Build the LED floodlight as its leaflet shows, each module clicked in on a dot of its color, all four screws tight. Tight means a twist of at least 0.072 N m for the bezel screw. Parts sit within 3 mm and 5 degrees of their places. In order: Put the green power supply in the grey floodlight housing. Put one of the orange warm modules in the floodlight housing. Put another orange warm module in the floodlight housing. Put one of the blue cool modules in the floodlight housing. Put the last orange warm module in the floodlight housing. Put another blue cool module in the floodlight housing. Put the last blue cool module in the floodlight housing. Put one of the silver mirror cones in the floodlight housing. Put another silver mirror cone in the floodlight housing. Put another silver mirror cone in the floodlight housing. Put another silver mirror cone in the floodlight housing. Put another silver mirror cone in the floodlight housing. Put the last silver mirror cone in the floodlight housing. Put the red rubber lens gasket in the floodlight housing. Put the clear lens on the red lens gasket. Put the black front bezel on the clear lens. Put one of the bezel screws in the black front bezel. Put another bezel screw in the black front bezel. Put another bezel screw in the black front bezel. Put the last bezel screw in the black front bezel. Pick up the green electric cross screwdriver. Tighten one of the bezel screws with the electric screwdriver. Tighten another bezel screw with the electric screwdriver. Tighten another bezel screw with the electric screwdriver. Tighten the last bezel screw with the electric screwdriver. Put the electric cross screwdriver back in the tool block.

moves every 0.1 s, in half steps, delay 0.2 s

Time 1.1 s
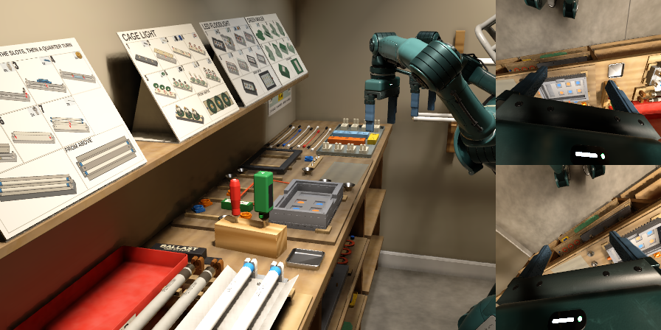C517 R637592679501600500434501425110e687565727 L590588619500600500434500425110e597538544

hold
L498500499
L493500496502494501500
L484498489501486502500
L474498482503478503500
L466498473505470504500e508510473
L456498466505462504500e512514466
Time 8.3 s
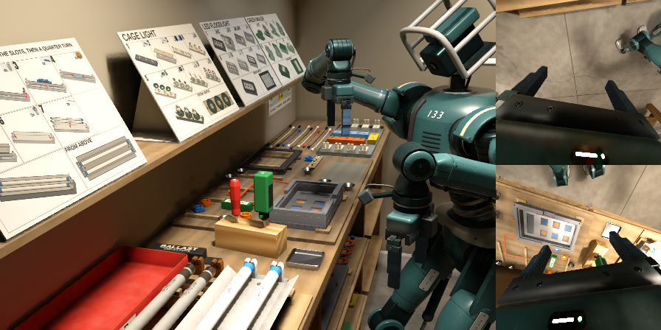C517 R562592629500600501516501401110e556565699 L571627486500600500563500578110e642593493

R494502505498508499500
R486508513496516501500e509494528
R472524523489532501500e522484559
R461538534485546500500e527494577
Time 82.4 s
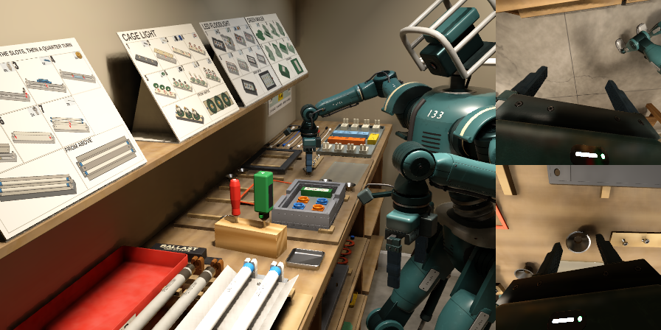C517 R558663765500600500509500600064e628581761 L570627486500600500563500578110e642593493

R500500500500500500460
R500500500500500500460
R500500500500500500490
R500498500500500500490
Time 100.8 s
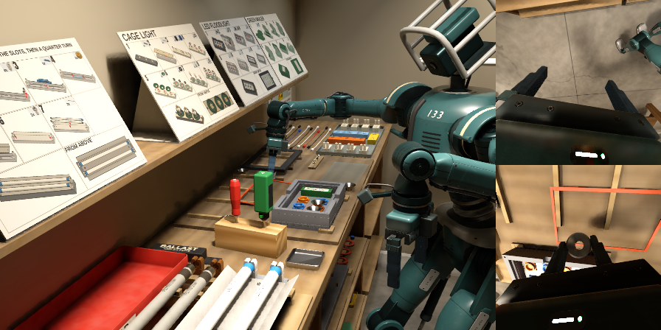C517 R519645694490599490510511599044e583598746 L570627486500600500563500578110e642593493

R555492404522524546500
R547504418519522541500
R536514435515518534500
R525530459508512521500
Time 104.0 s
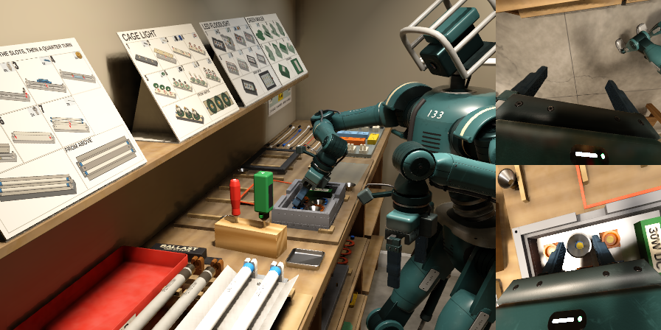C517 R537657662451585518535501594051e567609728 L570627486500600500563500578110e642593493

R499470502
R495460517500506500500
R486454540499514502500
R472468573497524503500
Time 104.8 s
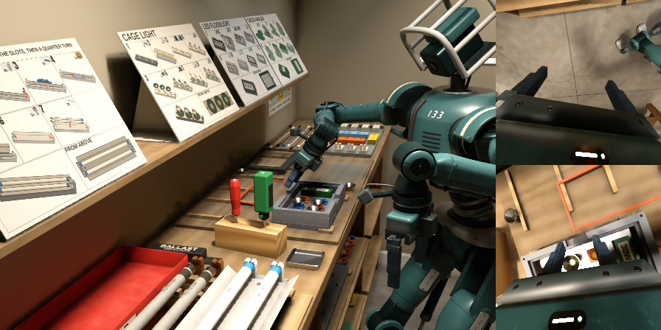C517 R531646677453585524550503586056e574603737 L570627486500600500563500578110e642593493

R454512622498542520500e551484540
R456516621498542527500
R456518621500542529500
R454518620502540530500
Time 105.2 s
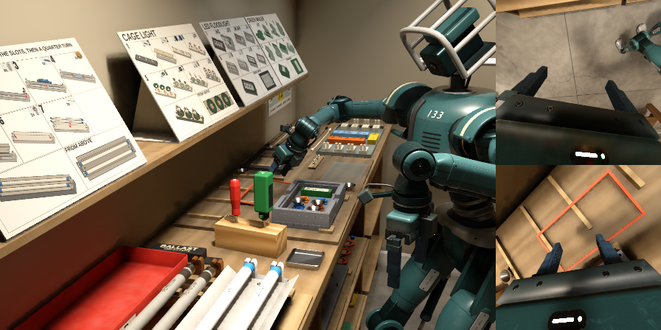C517 R521648703455582536574512566064e585600748 L570627486500600500563500578110e642593493

R454518620502540528500
R457518619497542510500
R457516617491540487500
R461514605488536476500
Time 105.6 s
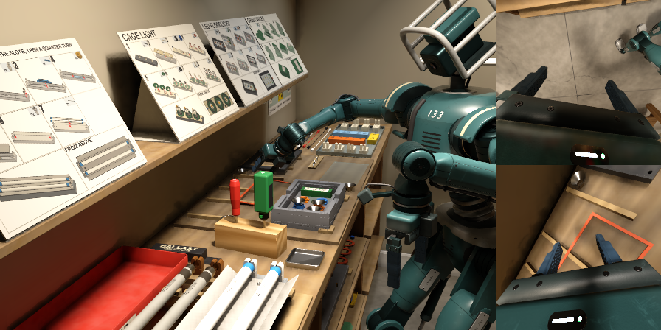C517 R511652730453572551587529540064e592600752 L570627486500600500563500578110e642593493

R465512592489534474500e446500465
R468508580489530474500e436504454
R472504567490524478500e441506451
R478508554492520483500e440502449
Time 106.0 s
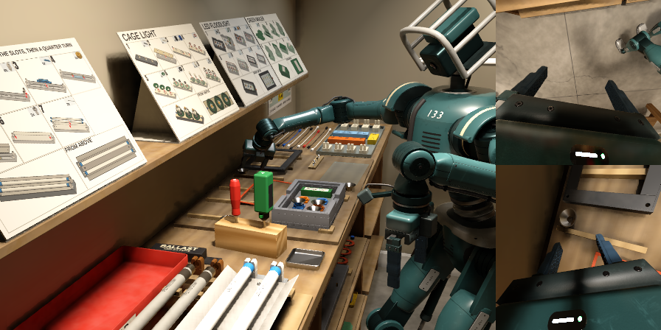C517 R502655754480581556598517511064e584601747 L570627486500600500563500578110e642593493

R481508544496516486500
R486514527497512491500
R492518514498506493500
hold
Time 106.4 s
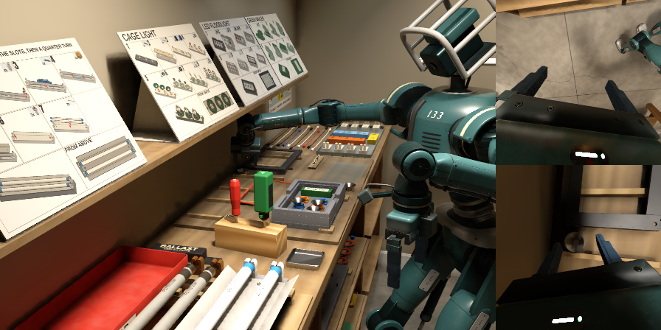C517 R497657767500585552600503494064e572602736 L570627486500600500563500578110e642593493

hold
R499500498
hold
hold
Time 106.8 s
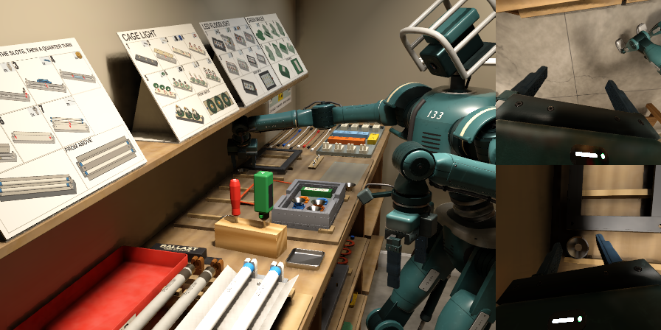C517 R496659769504586551600500491064e568603731 L570627486500600500563500578110e642593493

hold
R492510498
R488518497
R491522495
R497522497500500500460
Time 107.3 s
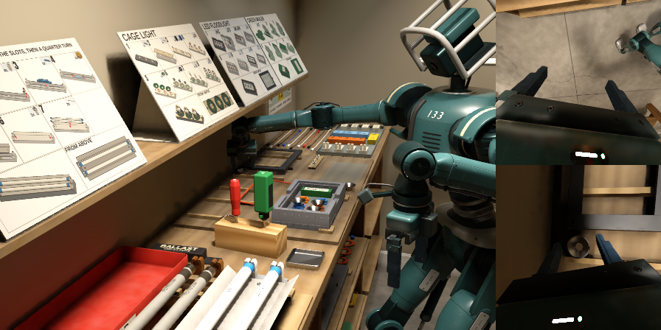C517 R495660769504586551600500491064e567603729 L571627486500600500563500578110e642593493

R500514500500500500460
R499504502500500500460
R500500500500500500460
R501500498500500500460
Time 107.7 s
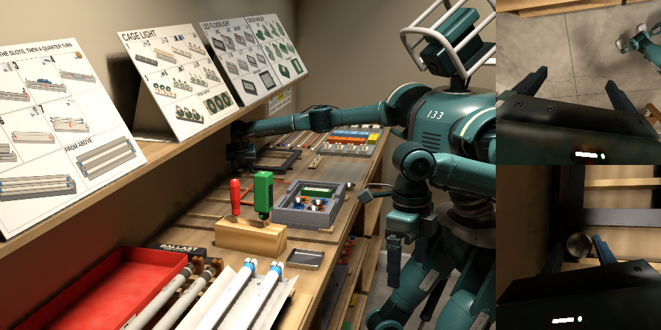C517 R494664769504586551600500491050e565605726 L570627486500600500563500578110e642593493

R500500500500500500490
R500498500500500500490
R500484500500500500490
R501470498
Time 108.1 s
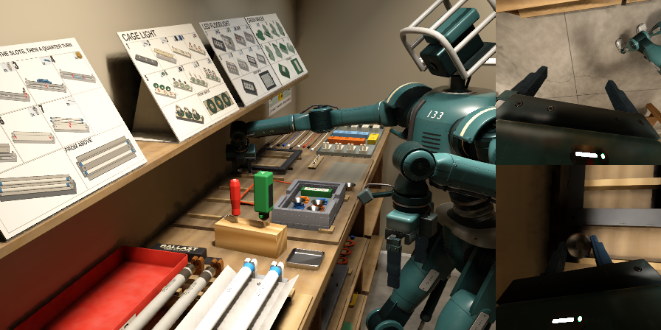C517 R494664768504586551600500491045e565605726 L570627486500600500563500578110e642593493

R506468487502496507500
R514472475507494512500
R521474473506494514500
R523482463507492519500
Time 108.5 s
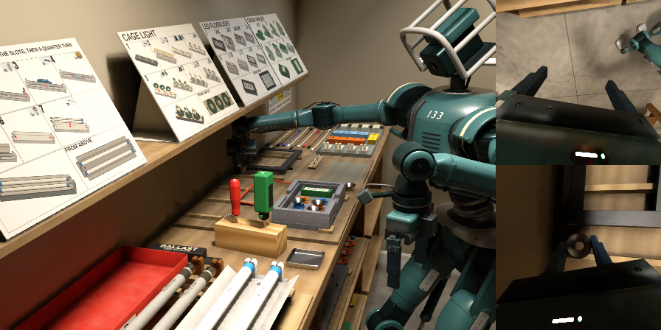C517 R495658766500585553600504493045e568603731 L570627486500600500563500578110e642593493

R529494450510490524500
R534502441513488527500
R539500432514488531500
R547494418516484538500
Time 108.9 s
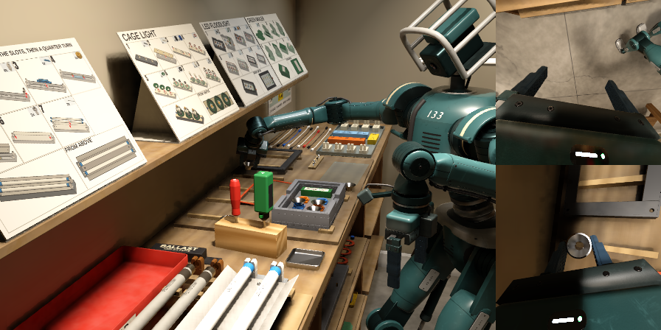C517 R501655757483580558598520501045e581602744 L570627486500600500563500578110e642593493

R555486406515482534500
R562478397508482509500
R562472395499484483500
R560462395495484474500
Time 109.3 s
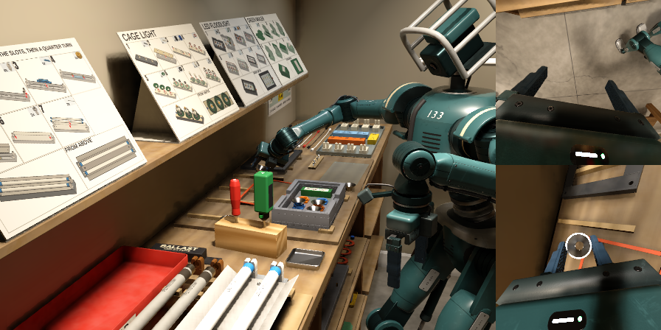C517 R512653739458566562590541516045e592601751 L571627486500600500563500578110e642593493

R562458395494484469500
R560462395494484469500e457496475
R558472390496482470500e442494462
R553488384498480472500e433488453
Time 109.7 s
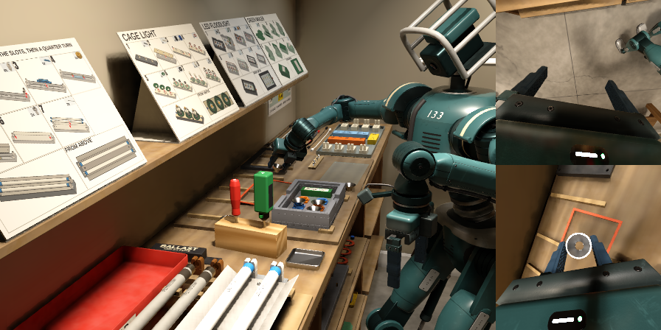C517 R526644716464576555593525527045e589601750 L570627486500600500563500578110e642593493

R548502381497478476500e427472443
R541512383496478478500e427460437
R535522396497480480500e434458435
R525536424498484487500e452468444
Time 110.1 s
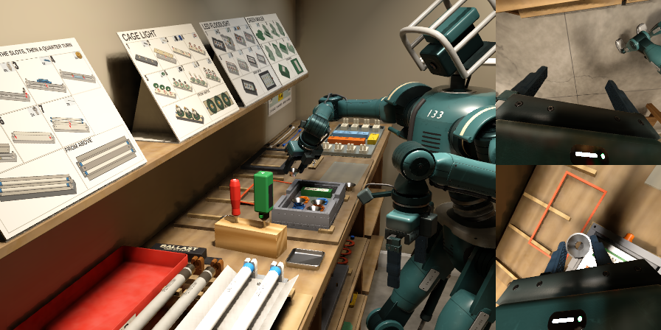C517 R538642691471582548591508541045e575597740 L570627486500600500563500578110e642593493

R516546453497490491500e470480460
R509544478e483488478
R502534492
R499518498500500500500
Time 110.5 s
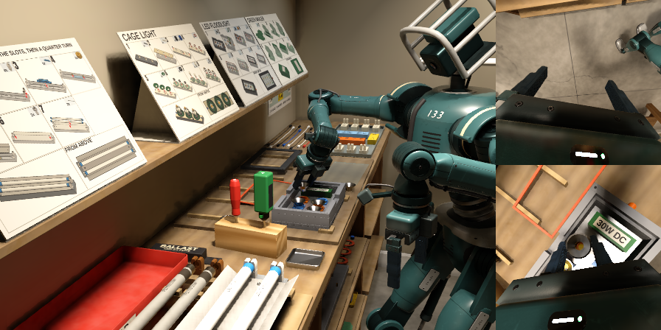C517 R543650677474585545587501550045e564591728 L570627486500600500563500578110e642593493

hold
hold
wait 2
R499504502
R499510502
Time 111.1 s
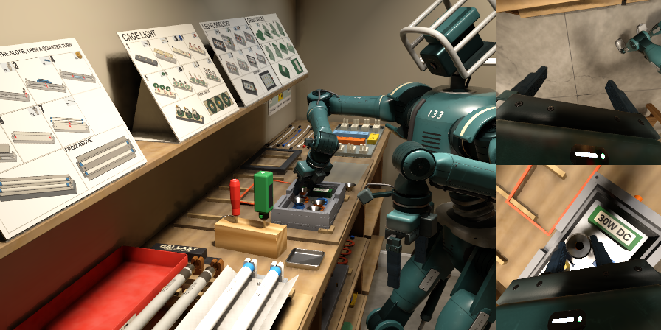C517 R543654677474586545587501550045e563591726 L570627486500600500563500578110e642593493

R499512502
R500512500
R502512501
R500510500
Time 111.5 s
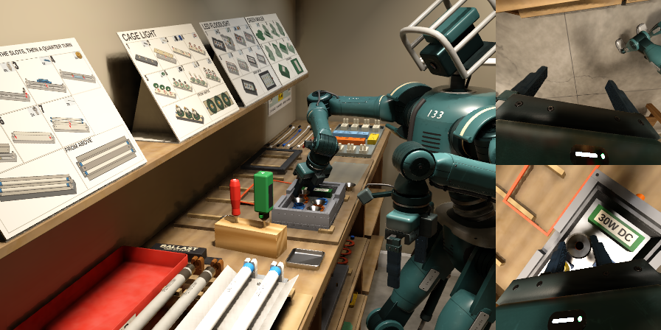C517 R543656677474586545587501550045e563592726 L570627486500600500563500578110e642593493

R500506500
hold
hold
R500500500
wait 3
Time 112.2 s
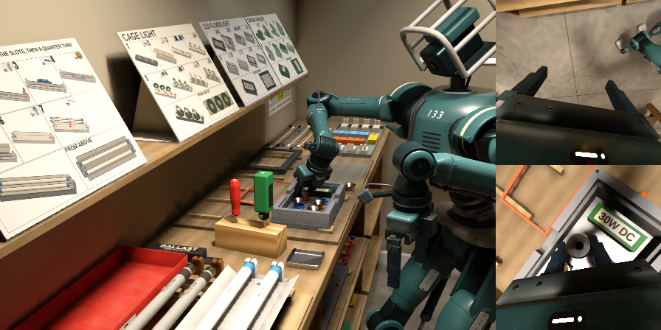C517 R543657677474586545587501550045e563593726 L570627486500600500563500578110e642593493

R500500500500500500514
R500500500500500500510
hold
hold
R500498500
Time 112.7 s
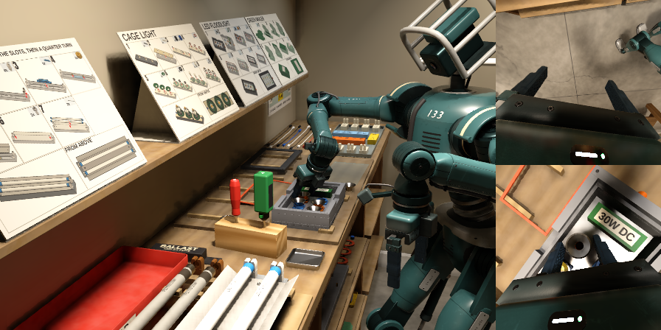C517 R543657677474586545587501550055e563593726 L570627486500600500563500578110e642593493

R500490500
R500478500
R500468500
R503458505498500499500e507472511 Le500500500
R511444514494504500500e517454520
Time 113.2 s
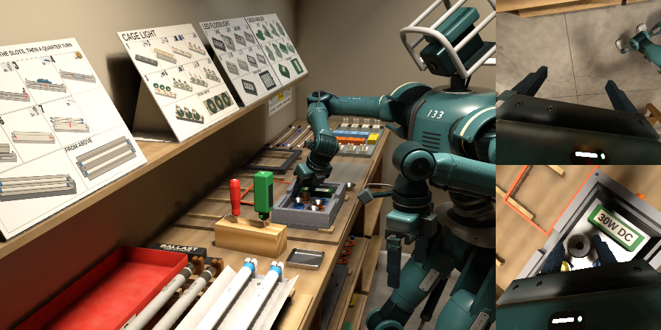C517 R543655677474586545587501550055e563592726 L570627486500600500563500578110e642593493

R523446528485510500500e540456549
R542480550468520501500e582484591
R555512568454526501509e631514622
R555520577451528502500
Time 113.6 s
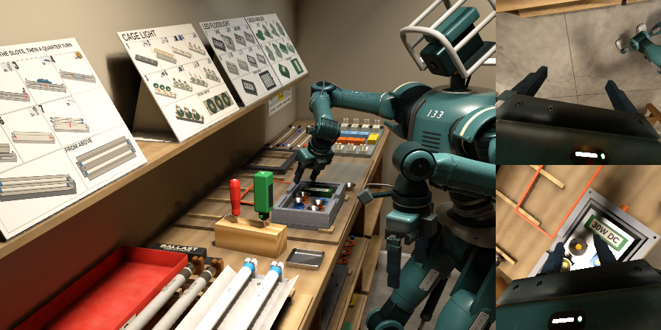C517 R545644680475588541588503547055e568584732 L570627486500600500563500578110e642593493

R548516577455528503500
R544512578457528504500
R541510579457530504500
R541506581457530506500
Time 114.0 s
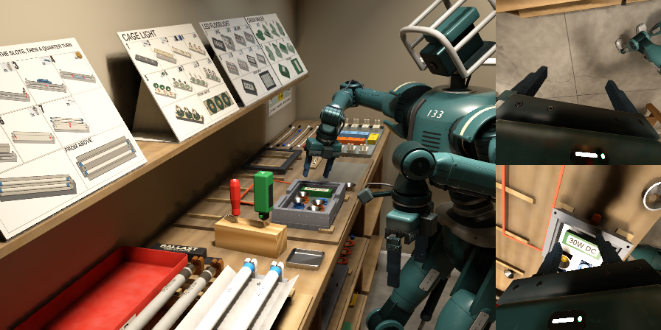C517 R556647696479597513595517524064e601589757 L570627486500600500563500577110e642593493

R555514568454532501500
R577526550448534491500
R591536525448532485500
R593542504451528481500
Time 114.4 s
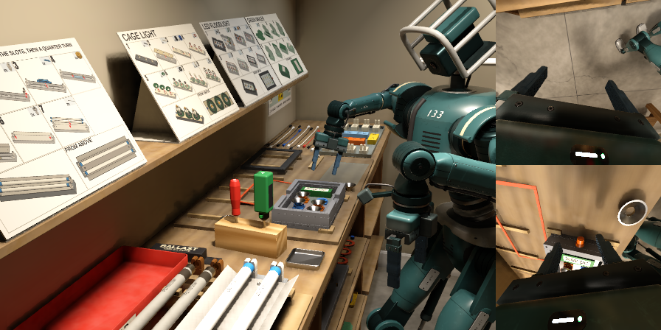C517 R566649712476596484597523495064e644594760 L570627486500600500563500578110e642593493

R574538495463522485500e577506458
R549528496476514489500e548506472
R526516497489506495500e521504485
R508508500497502497500
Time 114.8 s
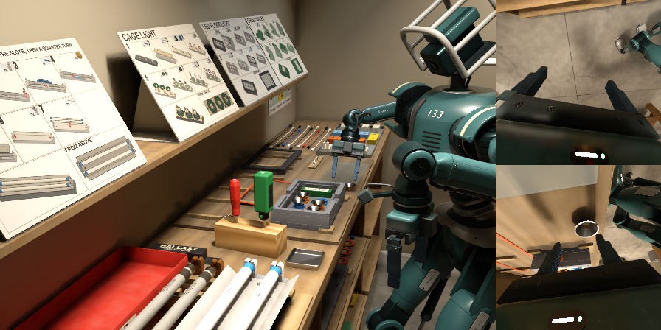C517 R585657715481588456595505468064e669596750 L571627486500600500563500578110e642593493

hold
hold
hold
R500508500
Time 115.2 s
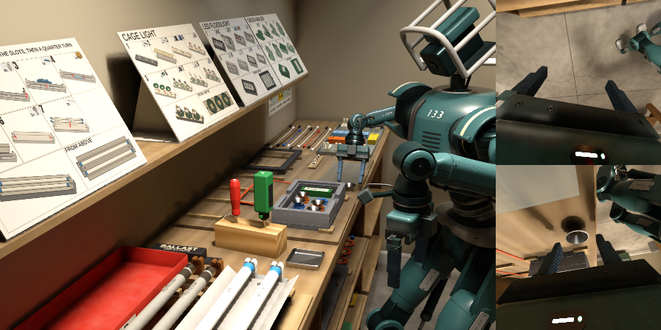C517 R588659715482585451594501465064e672596748 L570627486500600500563500578110e642593493

R499516502501498498500
R498520501
R498518501500500500460
R499512502500500500460
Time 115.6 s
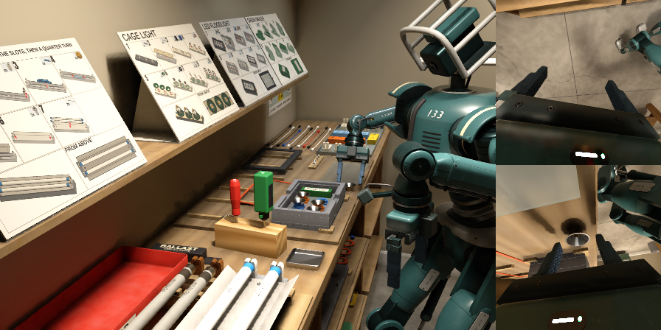C517 R588661715482586452594500466064e671596749 L570627486500600500563500578110e642593493

R500504500500500500460
R500500500500500500460
R500500500502500501460
R500500500502500501490
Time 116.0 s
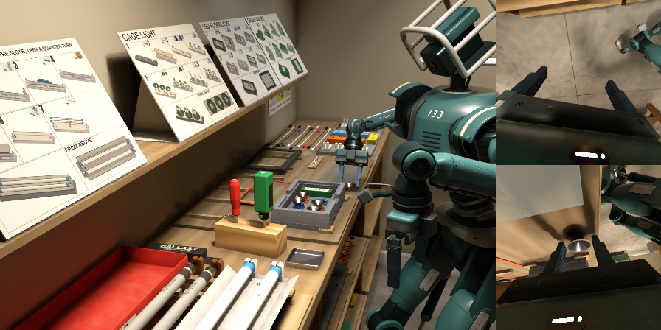C517 R588664715483586451594500466045e669597749 L570627486500600500563500578110e642593493

R500496500500500500490
R498484499498500499490
R495470494500498500500e498502499
R484452477502488499500e477502514
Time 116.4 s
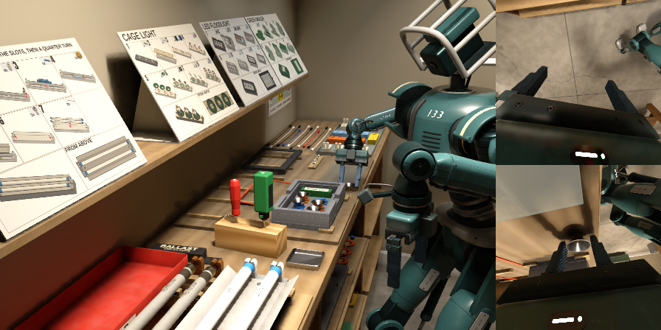C517 R588663715483586452594500466044e670596749 L570627486500600500563500578110e642593493

R471440456502476499500e443498531
R457438435504464499500e405496547
R445442417504458499500e370496553
R438462407502450501500
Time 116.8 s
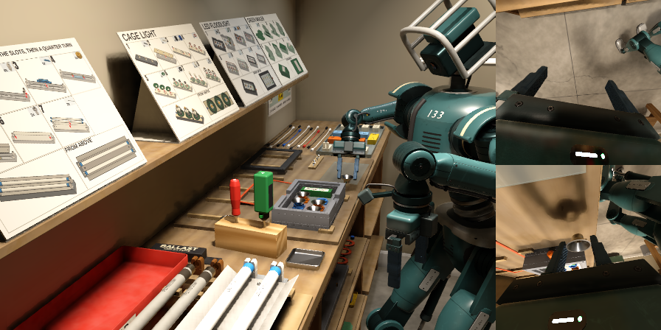C517 R584654710488587452597500475044e664596752 L571627486500600500563500578110e642593493

R433484401498444501500
R431502401494442500500
R435514404494444498500
R444522415496452499500
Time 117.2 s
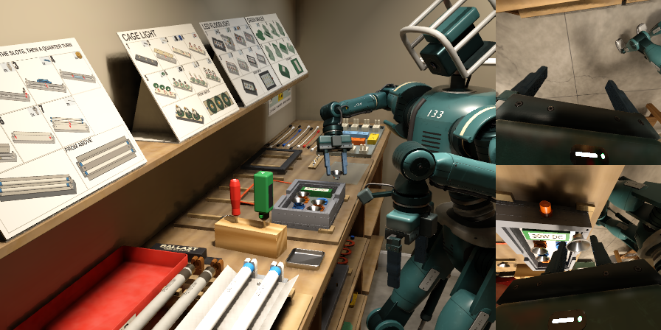C517 R572645691506588452599500512044e629593761 L570627486500600500563500578110e642593493

R455526433496462501500
R473530463498478501500
R489532488
R498522499
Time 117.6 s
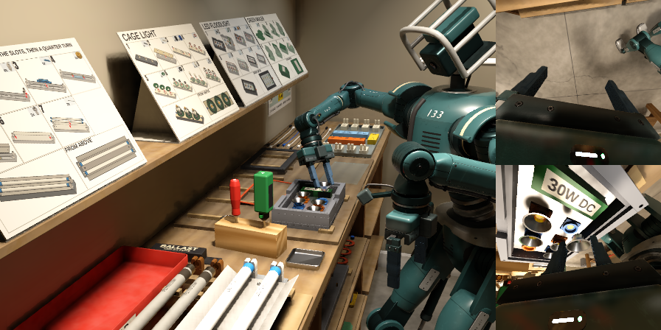C517 R560649672525586455588500548044e594589754 L570627486500600500563500578110e642593493

hold
hold
hold
hold
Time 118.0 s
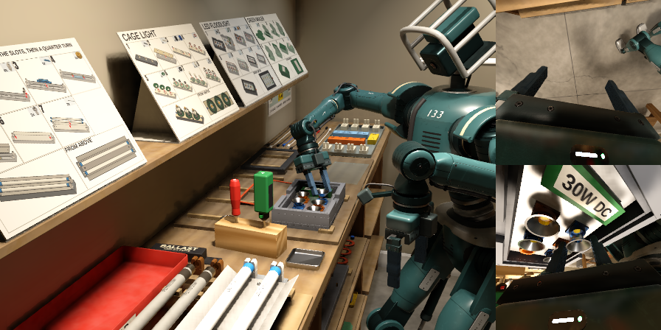C517 R558654670526586456587500550044e591590752 L570627486500600500563500578110e642593493

R500506500
R500510500
R500512500
R500514500
R500514500
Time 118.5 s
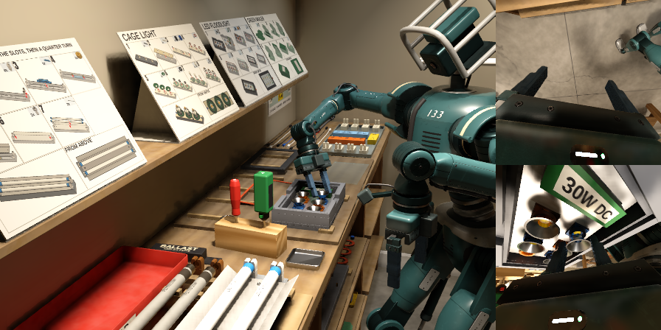C517 R558655670526586456587500550044e591590752 L570627486500600500563500578110e642593493

R500512500
hold
hold
hold
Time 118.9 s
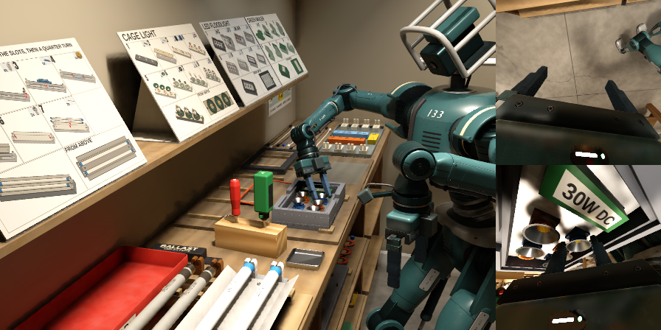C517 R558657670526586455587500550044e590591751 L571627486500600500563500578110e642593493

R500500500
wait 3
R500500500500500500515
R500500500500500500511
hold
hold
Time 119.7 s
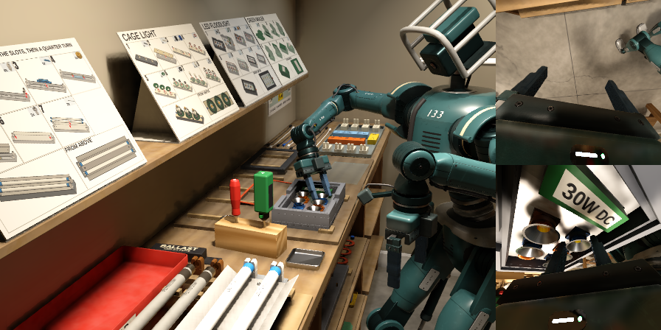C517 R558657670526586456587500550045e590591752 L570627486500600500563500578110e642593493

R500498500
R500490500
R500480500
R500472500
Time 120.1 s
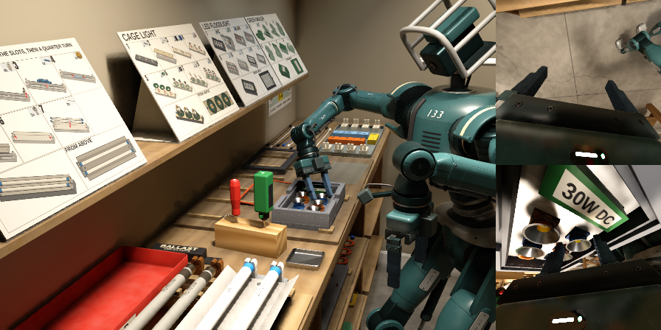C517 R558657670526586456587500550055e590591752 L570627486500600500563500578110e642593493

R497460497499502502500
R488446490501506504500
R467450478503516509500
R429482458509536519500
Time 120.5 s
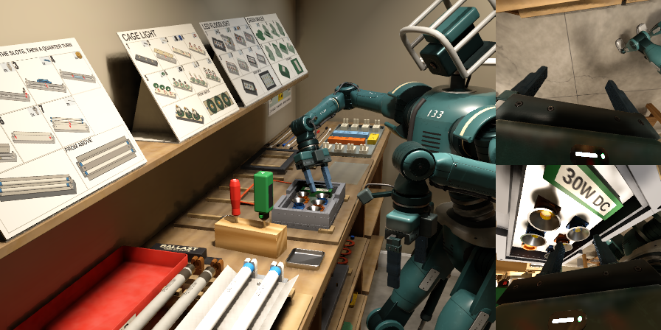C517 R558649670524586455587501549055e591589752 L570627486500600500563500578110e642593493

R395506459512550531509
R378504489508552542500e479488487
R372498518503550545500e493492496
R369498526499546537500e484498489
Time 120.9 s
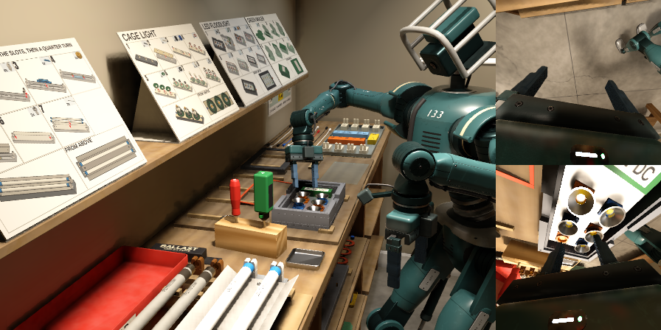C517 R541646662496591458596515523060e585587748 L570627486500600500563500578110e642593493

R371508508494540521500e459502469
R380522477487532496500
R391532451482526476500
R395538438480524469500
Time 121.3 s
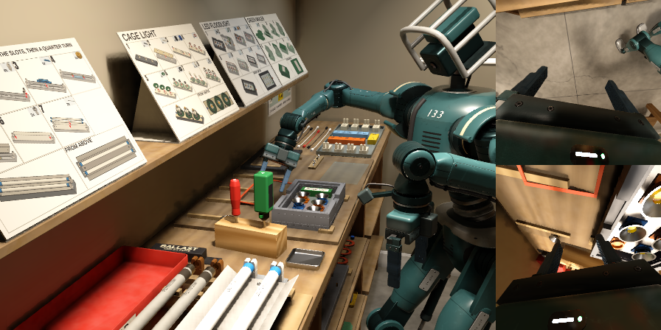C517 R513647665465586463593535492064e580586745 L571627486500600500563500578110e642593493

R402538436479522471500
R414534444483518474500
R432530455485514479500
R455530468491510487500
